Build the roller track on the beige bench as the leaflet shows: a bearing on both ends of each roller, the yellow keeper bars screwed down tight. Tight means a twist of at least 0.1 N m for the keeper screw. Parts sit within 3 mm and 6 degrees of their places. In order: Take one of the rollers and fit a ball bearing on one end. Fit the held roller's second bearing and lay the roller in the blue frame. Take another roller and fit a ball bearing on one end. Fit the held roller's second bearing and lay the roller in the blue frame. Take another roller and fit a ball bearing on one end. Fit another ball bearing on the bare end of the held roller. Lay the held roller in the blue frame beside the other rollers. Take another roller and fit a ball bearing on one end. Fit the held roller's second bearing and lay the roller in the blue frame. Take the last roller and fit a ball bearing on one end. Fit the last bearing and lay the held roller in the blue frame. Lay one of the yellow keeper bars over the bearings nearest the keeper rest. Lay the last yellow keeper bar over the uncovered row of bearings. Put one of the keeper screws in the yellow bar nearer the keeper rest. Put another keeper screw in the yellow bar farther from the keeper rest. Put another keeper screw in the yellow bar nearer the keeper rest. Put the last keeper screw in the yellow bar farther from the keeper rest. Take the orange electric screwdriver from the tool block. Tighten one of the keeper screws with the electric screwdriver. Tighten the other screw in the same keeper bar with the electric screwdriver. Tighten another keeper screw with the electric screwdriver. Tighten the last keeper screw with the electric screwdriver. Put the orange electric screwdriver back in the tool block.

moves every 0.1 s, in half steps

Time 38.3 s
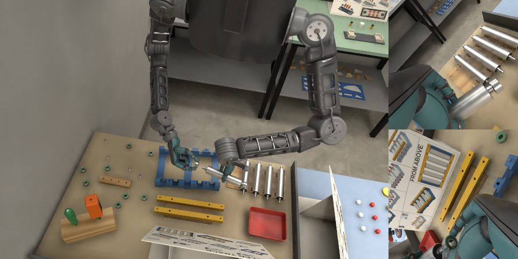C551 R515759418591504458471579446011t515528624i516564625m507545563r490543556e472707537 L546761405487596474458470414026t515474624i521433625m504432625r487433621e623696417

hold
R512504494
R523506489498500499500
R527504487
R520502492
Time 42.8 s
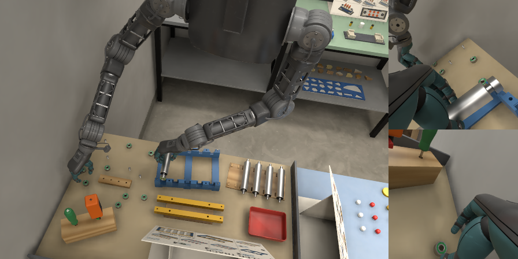C551 R401787417501600501432501426023t516520624i515573626m507543574r490540566e436698514 L486779438495600499599505488026t515474624i521433625m504432625r487433621e594715463

L489536505500486503500e493500503
L497518500
L498502499
hold
hold
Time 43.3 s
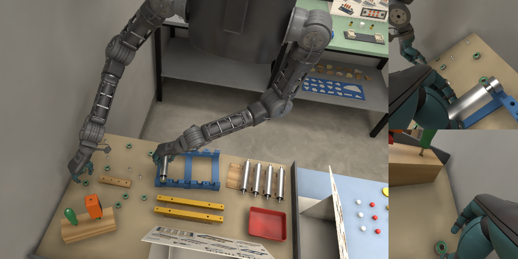C551 R401787416500600501432501426023t516520624i515573626m507543574r490540566e436699514 L484784439494600499600506494026t515474624i521433625m504432625r487433621e593715463

L499516504494502501500e503500490
L500532507492502501500e502500480
L501536506e501500481
L502526501
L498520499
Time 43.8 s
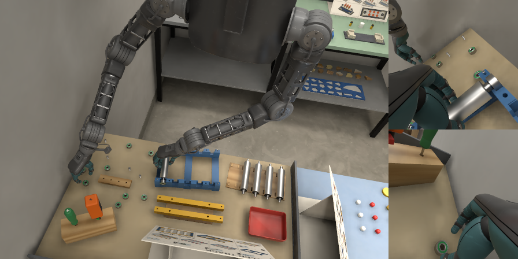C551 R401787416501600501432501426023t516520624i515573626m507543574r490540566e436699514 L485790439493600496600507493026t515474624i521433625m504433626r487433621e593715460

L499516502
L500510500
hold
L500500500
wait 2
Lt501488497i500506498m500503499r500501500
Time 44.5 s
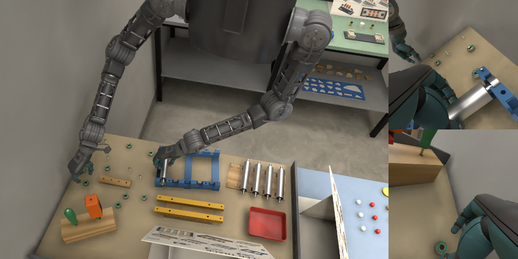C551 R401787416501600501432501426023t516520624i515573626m507543574r490540566e436699514 L484792439493600495600507493026t515474624i521433625m504433625r487433621e592714460

L503496500t500501500i500501500m500501500r500501500
L506472499t500502500i500498500m500498500r500498500
L514446498t500504500i500496500m500496500r500496500
L545432496501502496500
L580438491500504493500
